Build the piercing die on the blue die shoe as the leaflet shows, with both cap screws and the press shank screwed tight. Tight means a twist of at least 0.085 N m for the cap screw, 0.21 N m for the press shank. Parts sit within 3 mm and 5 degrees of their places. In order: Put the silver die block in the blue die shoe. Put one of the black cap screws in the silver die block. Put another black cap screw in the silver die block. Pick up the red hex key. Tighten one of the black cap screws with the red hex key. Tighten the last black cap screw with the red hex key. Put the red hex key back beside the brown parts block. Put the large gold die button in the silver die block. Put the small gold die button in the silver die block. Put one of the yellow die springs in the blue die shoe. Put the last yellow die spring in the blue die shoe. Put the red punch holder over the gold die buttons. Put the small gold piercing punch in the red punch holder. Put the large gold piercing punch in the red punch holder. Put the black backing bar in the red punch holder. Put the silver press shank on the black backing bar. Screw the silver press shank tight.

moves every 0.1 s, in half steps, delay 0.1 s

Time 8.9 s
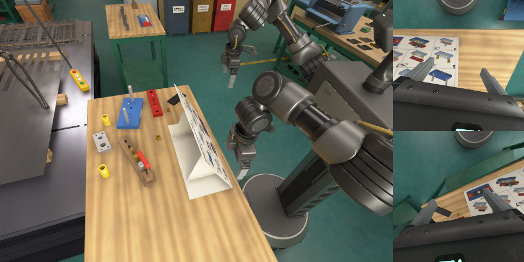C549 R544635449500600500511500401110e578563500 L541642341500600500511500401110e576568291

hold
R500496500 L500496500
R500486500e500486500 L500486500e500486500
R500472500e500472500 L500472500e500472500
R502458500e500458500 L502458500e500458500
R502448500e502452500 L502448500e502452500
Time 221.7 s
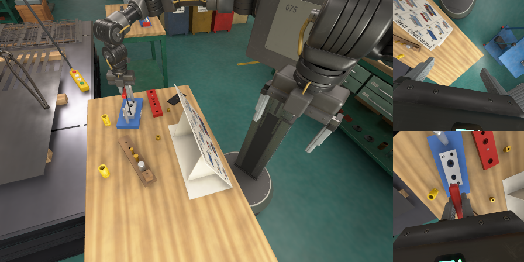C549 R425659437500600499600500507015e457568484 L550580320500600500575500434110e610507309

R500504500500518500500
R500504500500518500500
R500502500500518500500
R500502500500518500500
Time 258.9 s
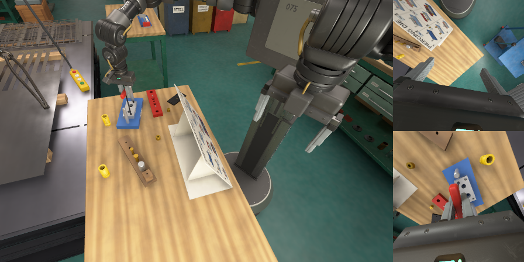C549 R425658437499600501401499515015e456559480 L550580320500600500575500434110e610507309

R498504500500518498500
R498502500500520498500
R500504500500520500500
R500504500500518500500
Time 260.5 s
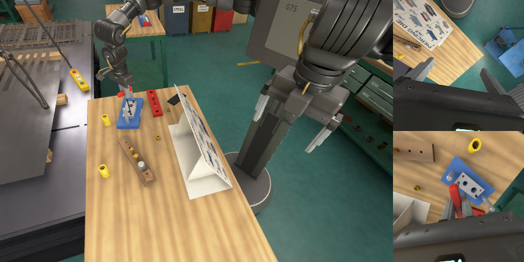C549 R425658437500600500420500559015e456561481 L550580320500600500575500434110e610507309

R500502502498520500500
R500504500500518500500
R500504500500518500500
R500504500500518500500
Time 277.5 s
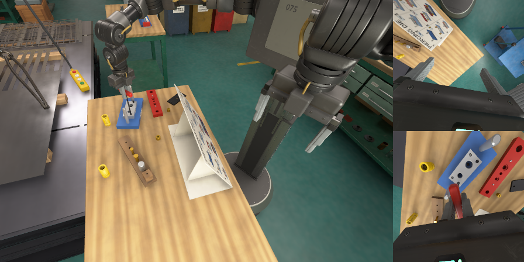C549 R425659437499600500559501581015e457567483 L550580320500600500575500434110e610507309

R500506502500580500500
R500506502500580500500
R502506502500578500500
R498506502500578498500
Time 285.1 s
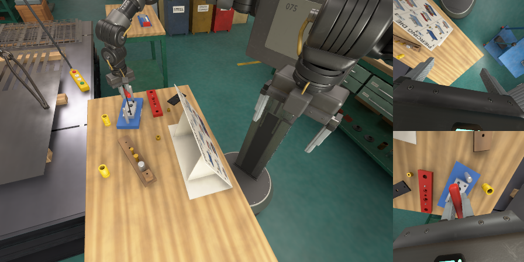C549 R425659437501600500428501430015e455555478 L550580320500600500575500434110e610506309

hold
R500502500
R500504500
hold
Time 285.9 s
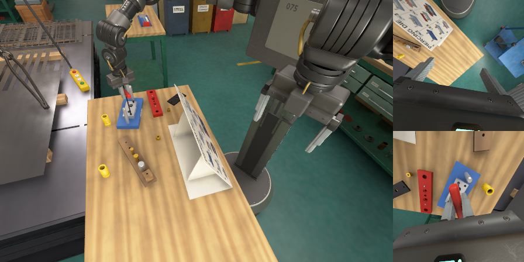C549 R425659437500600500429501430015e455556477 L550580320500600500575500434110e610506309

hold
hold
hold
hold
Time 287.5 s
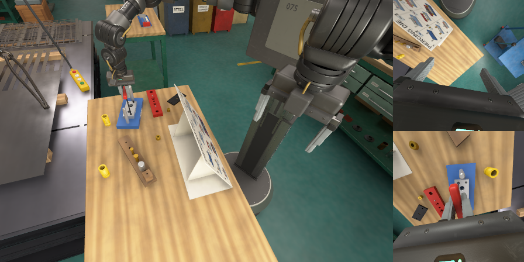C549 R425659437501600501401501484015e455558478 L550580320500600500575500434110e610506309

R500506500500578500500
R500506500500578500500
R500506500500578500500
R500506500500580500500
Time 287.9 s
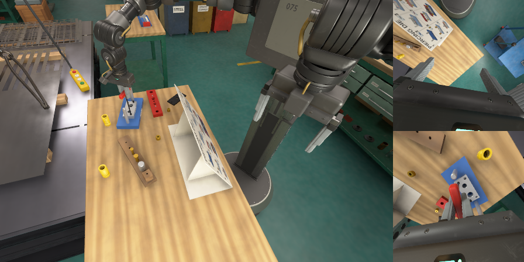C549 R425659437501600501406500535015e456561479 L550580320500600500575500434110e610506309

R500506500500578500500
R500506500500580500500
R500506500500578500500
R498506500500580500500
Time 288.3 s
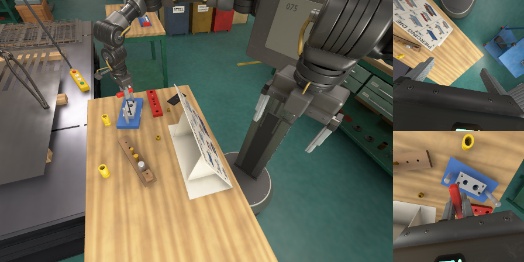C549 R425659437501600501436500577015e456563480 L550580320500600500575500434110e610506309

R498506500500580500500
R498506500500580500500
R502506500500578502500
R502506500500578502500
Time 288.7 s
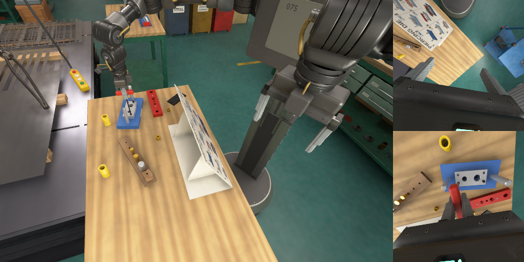C549 R425659437501600501484499599015e456565480 L550580320500600500575500434110e610506309

R498506500500580500500
R500506502498580500500
R498506500500580500500
R498506502500580500500
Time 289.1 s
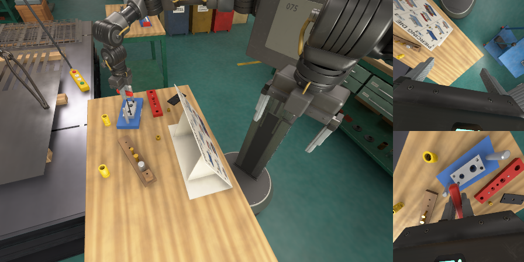C549 R425659437501600501535499594015e457567481 L550580320500600500575500434110e610506309

R500506502500580500500
R500506502500578500500
R500506502500578500500
R500506498502580500500
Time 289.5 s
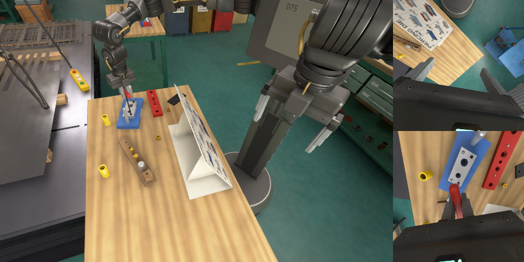C549 R425659437500600500577500563015e457569482 L550580320500600500575500434110e610506309

R500506500502580500500
R500506498502578500500
R500506500500580500500
R500506502500578500500
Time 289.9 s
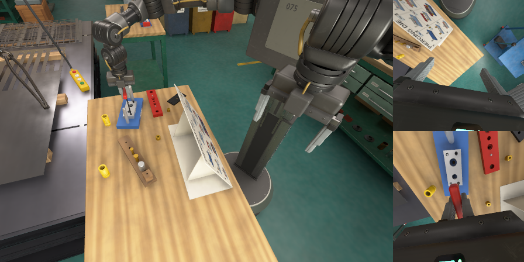C549 R425659437501600501599499516015e457571482 L550580320500600500575500434110e610506309

R501506504498578500500
R500506502500578500500
R500506502500580500500
R500506498502580500500
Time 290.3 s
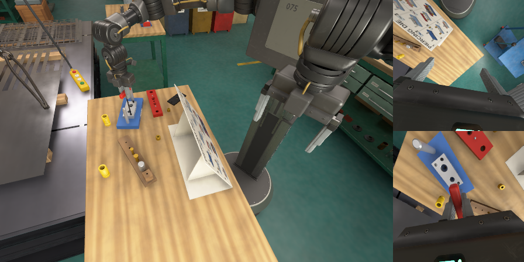C549 R425659437500600500594500465015e458572483 L550580320500600500575500434110e610506309

R500506500500580500500
R500506502500578500500
R500506500500578500500
R498506502500580498500
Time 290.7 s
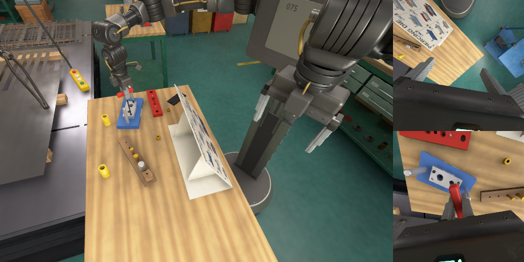C549 R425659437500600501564500423015e458574483 L550580320500600500575500434110e610506309

R498506502500568498500
R500506500500538500500
hold
R500506500500502500500
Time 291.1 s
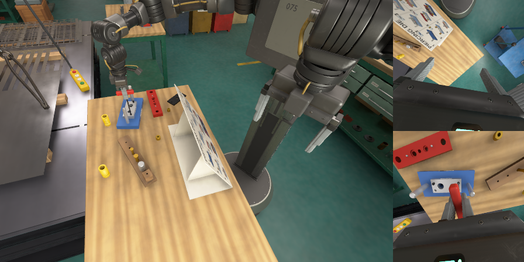C549 R424659437501600500526500403015e458576483 L550580320500600500575500434110e610506309

hold
hold
R500500500
R500496500e498490502
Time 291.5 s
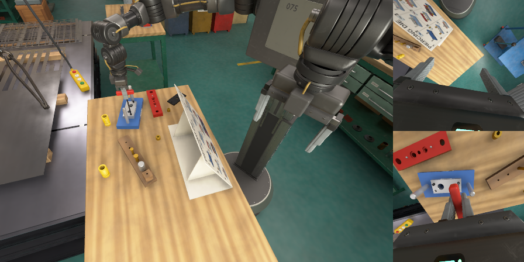C549 R424659437501600500525500403015e458576483 L550580320500600500575500434110e610506309

R500492500
R504490499500492502500e497480505
R504492499500458502500e494468503
R502496500500420500500e496462501
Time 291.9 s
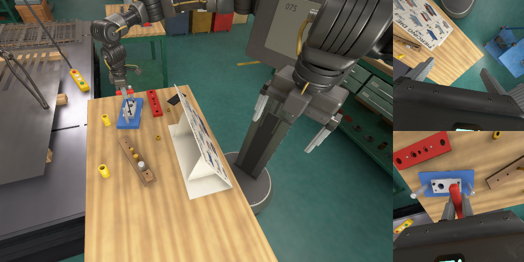C549 R425659437501600500526500404015e458574483 L550580320500600500575500434110e610506309

R502498500500396500500
R500498498500388500500
R500500500500388500500
R498498498500388498500
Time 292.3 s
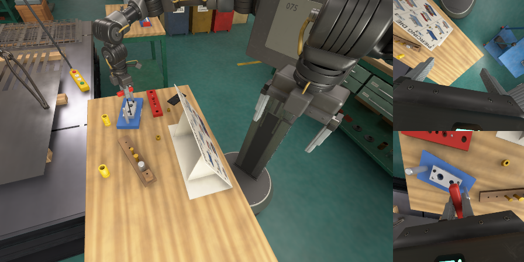C549 R425658437500600501577501436015e457568483 L550580320500600500575500434110e610506309

R500498502500388500500
R500498500500386500500e498484498
R502500502500388500500
R500498500500390500500
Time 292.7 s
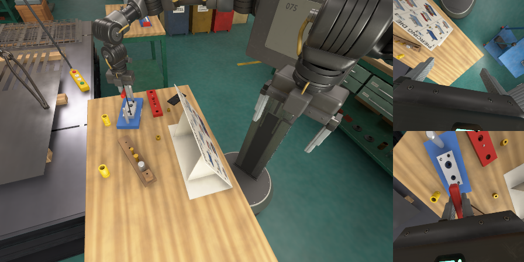C549 R425658437500600500600500506015e457567483 L550580320500600500575500434110e610506309

R500498500500388500500
R500498500500386500500
R502498500500388500500e500484498
R502500500500388500500
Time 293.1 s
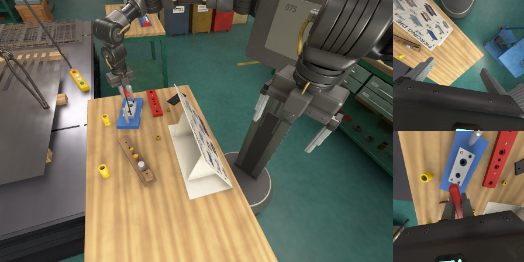C549 R425658437500600500570500571015e456564482 L550580320500600500575500434110e610507309

R500498498500388500500
R500500500500388500500
R500498502498388500500
R500500500500388500500
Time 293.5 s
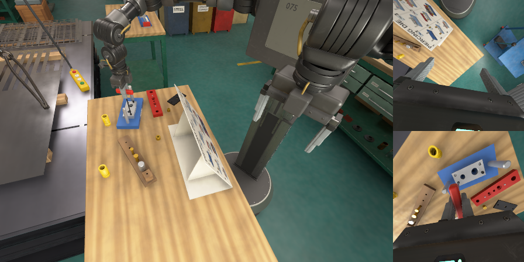C549 R425658437500600500503500600015e456562481 L550580320500600500575500434110e610506309

R500500502500386500500
R500500498500388500500
R502500500500388500500
R502500500500388500500
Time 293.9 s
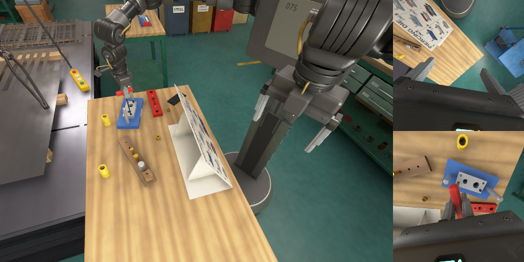C549 R425658437500600500434500575015e456560481 L550580320500600500575500434110e610506309

R500498500500388500500e497482492
R500498502500388500500
R500498502500388500500
R500498502500388500500
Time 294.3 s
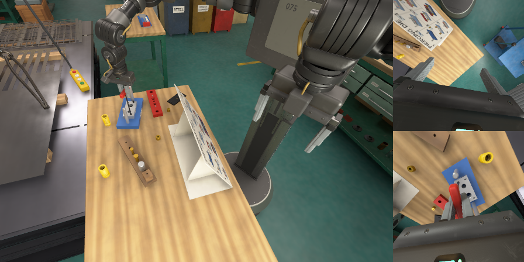C549 R425658437500600500401500510015e456557480 L550580320500600500575500434110e610507309

R498500500500388498500
R500500498500396498500
R500500498500430500500
R502498500
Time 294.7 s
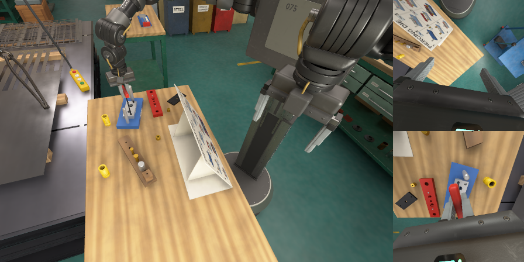C549 R424658437501600500419500441015e455555478 L550580320500600500575500434110e610506309

R500498502500494500500
hold
hold
hold
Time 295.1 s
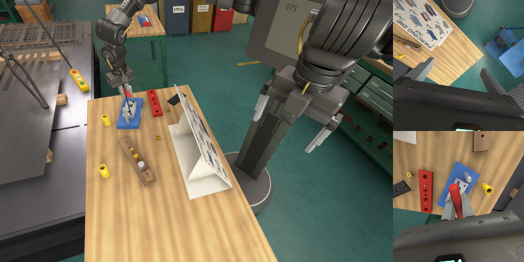C549 R424658437500600500429500430015e455555478 L550580320500600500575500434110e610507309

hold
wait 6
R502502500
hold
R500504498
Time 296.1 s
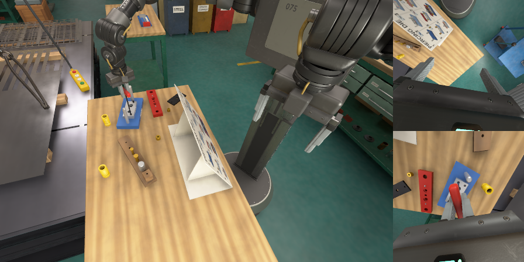C549 R425658437501600500428500430015e455555478 L550580320500600500575500434110e610507309

R500502498
R500504500
hold
hold
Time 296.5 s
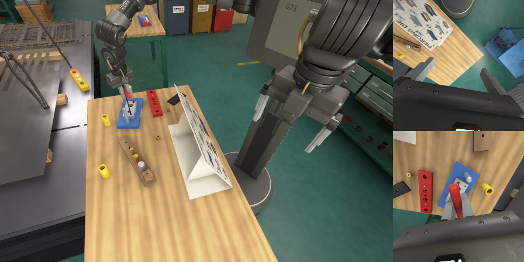C549 R425659437501600500428500430015e455555478 L550580320500600500575500434110e610506309

R500502500
R500504500
R502506500
R504504499500498502500
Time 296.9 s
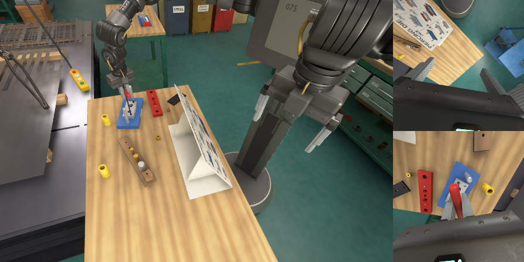C549 R424659437501600500428500430015e455556478 L550580320500600500575500434110e610507309

R502506500
R500500500500500500500
hold
R500500500
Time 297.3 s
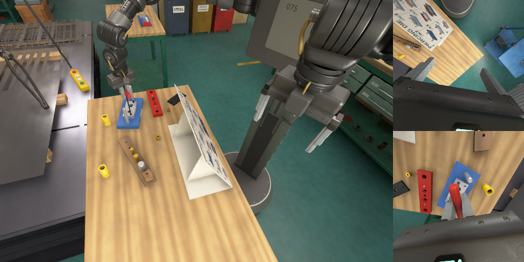C549 R425659437500600500429500430015e455556478 L550580320500600500575500434110e610507309

hold
hold
hold
hold
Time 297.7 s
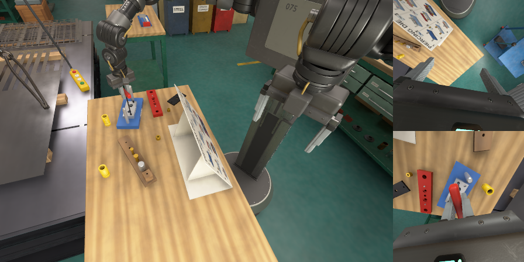C549 R425659437500600500429500430015e455556478 L550580320500600500575500434110e610507309

hold
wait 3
R502500500500508500500
R502502500500526500500
R500504500500544498500
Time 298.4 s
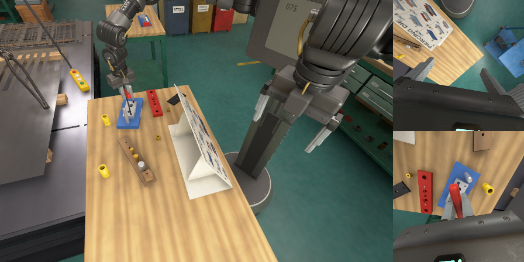C549 R425659437500600500426500432015e455556478 L550580320500600500575500434110e610507309

R500506500500550498500
R500506502498552498500
R502506502498552500500
R502506500500554500500
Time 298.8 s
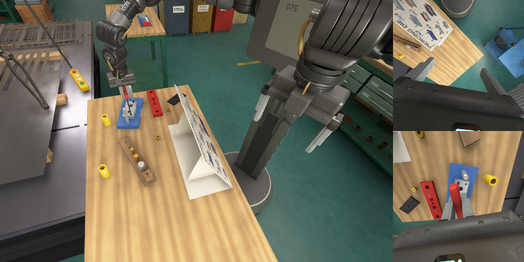C549 R425659437500600500408500460015e455557478 L550580320500600500575500434110e610506309

R502506500500552500500
R500506500500552498500
R500506500500552498500
R500506500500554498500
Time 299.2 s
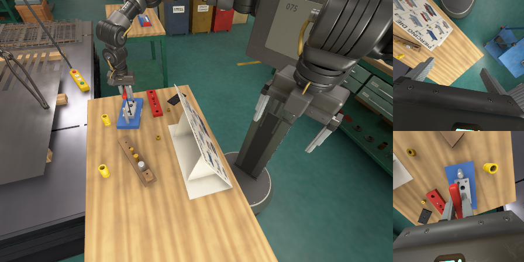C549 R425659437500600500400500494015e456559480 L550580320500600500575500434110e610507309

R502506500500552500500
R500506500500552500500
R502506500500552500500
R498506500500552498500
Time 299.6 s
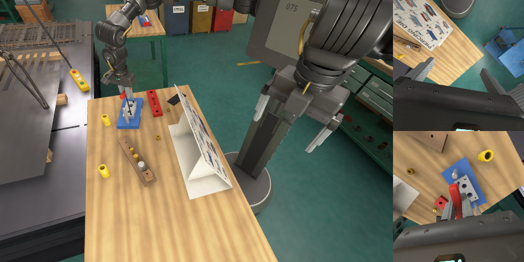C549 R425659437500600500404500528015e456560480 L550580320500600500575500434110e610507309

R498506500500554498500
R498506500500554498500
R500506500500552500500
R502506502498552502500
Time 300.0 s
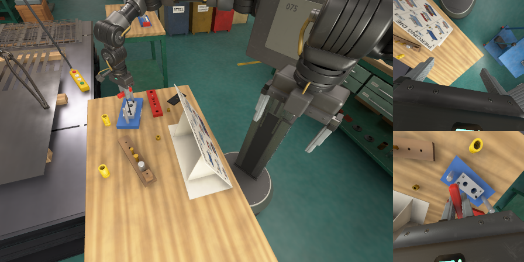C549 R425659437501600500420500560015e456562480 L550580320500600500575500434110e610507309

R500506500500552500500
R500506500500554500500
R500506500500554500500
R500506500500552500500
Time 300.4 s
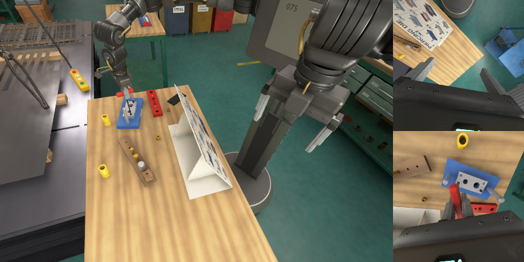C549 R425660437500600500445500583015e456563481 L550580321500600500575500434110e610507309

R500506500500552500500
R500506500500552500500
R500506500500554500500
R500506502498554500500
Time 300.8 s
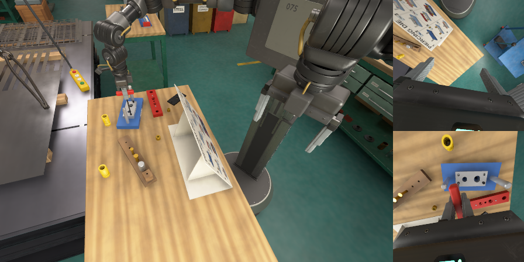C549 R425660437500600500476500597015e456564481 L550580320500600500575500434110e610507309

R500506500500552500500
R500506500500552500500
R498506500500552498500
R500506500500552500500
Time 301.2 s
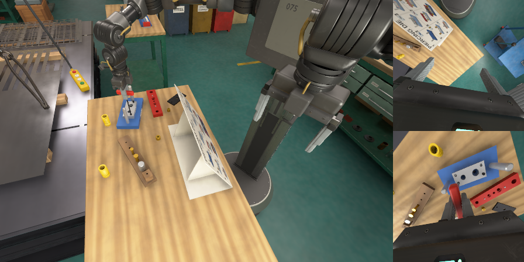C549 R425660437500600500511500599015e456566482 L550580320500600500575500434110e610507309

R500506500500552500500
R500506500500554500500
R500506500500554500500
R500506500500554500500
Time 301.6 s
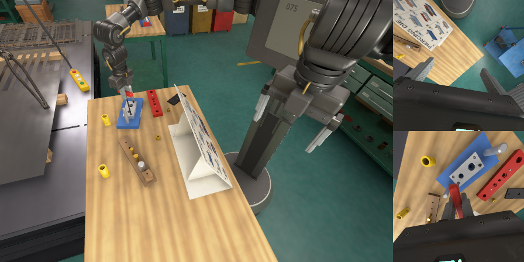C549 R425660437500600500545500589015e457567482 L550580320500600500575500434110e610507309

R500508500500552500500
R500506500500552500500
R500506500500552500500
R500506500500552500500
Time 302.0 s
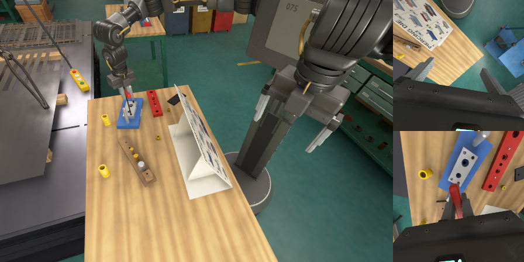C549 R425660437500600500572500569015e457568482 L550580320500600500575500434110e610506309

R498506500500552498500
R500508500500552500500
R500506500500552500500
R500506500500554500500
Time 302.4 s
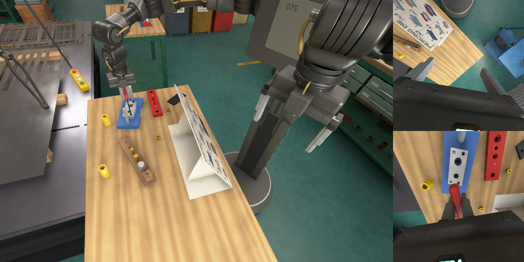C549 R425660437500600500592500540015e457570482 L550580320500600500575500434110e610506309

R498506500500552498500
R500506500500552500500
R500506500500552500500
R500506500500554500500
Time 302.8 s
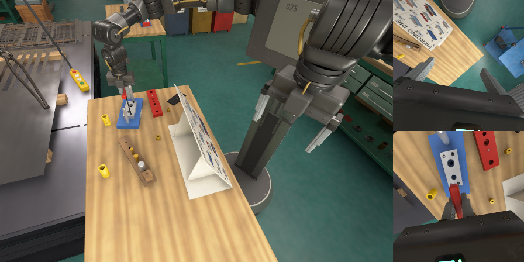C549 R425660437500600500600500507015e457571482 L550580320500600500575500434110e610507309

R500506500500554500500
R500506500500554500500
R500506500500552500500
R502506500500552500500
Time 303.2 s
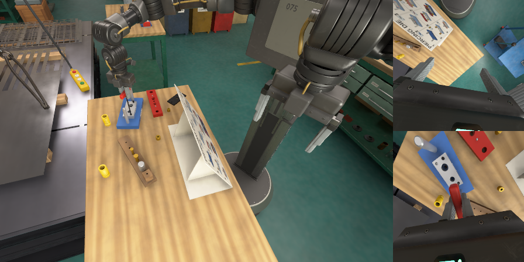C549 R425660437500600500596500471015e458572483 L550580320500600500575500434110e610507309

R502506500500552500500
R502506500500552500500
R500506502498554498500
R498506500500554498500
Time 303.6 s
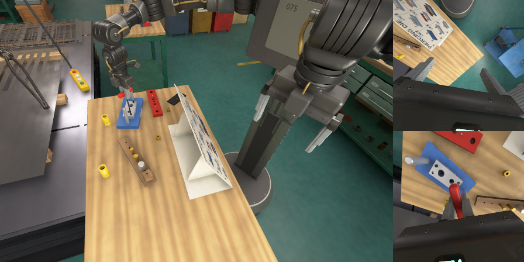C549 R425660437500600501581501441015e458573483 L550580320500600500575500434110e610507309

R500508500500554498500
R500500500500490500500
hold
hold
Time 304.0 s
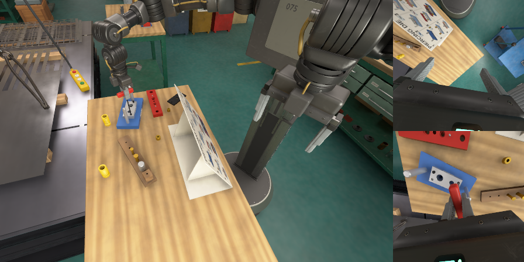C549 R425660437500600500573500431015e458574483 L550580320500600500575500434110e610507309

hold
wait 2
R500502500500502500500
R500504500
R500504500500504500500
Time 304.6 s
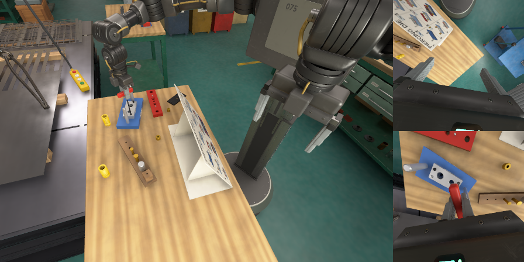C549 R425660437500600500575500434015e458574483 L550580320500600500575500434110e610506309

hold
hold
R500506500500502500500
hold
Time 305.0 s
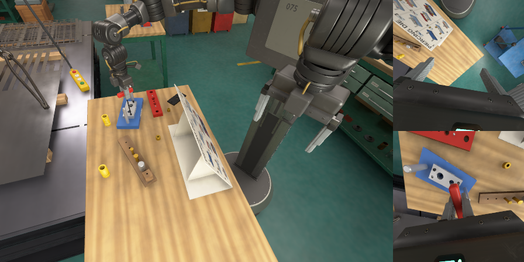C549 R425660437500600500574500432015e458574483 L550580320500600500575500434110e610506309

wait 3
R500504500
R500504500500502500500
R500504500500504500500
R500504500500504500500
